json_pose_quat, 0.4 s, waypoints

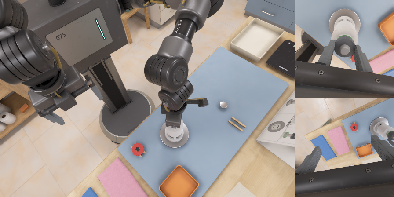R 441 -124 429, 0 0 -100, 0 100 0, 110. L 563 110 211, 0 0 -100, 69 -72 0, 42. Base. Camera 737 -41 840, -44 17 -88, 57 81 -12
{"right": {"position": [0.441, -0.124, 0.429], "rotation": [0.000, 0.000, -1.000, 0.000], "gripper": 0.110}, "left": {"position": [0.563, 0.110, 0.211], "rotation": [0.001, 0.928, 0.373, 0.000], "gripper": 0.042}, "base": [0.000, 0.000, 0.000]}

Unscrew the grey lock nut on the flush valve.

{"right": {"position": [0.440, -0.123, 0.428]}, "left": {"position": [0.563, 0.110, 0.210], "rotation": [0.001, 0.752, 0.659, 0.001], "gripper": 0.036}}
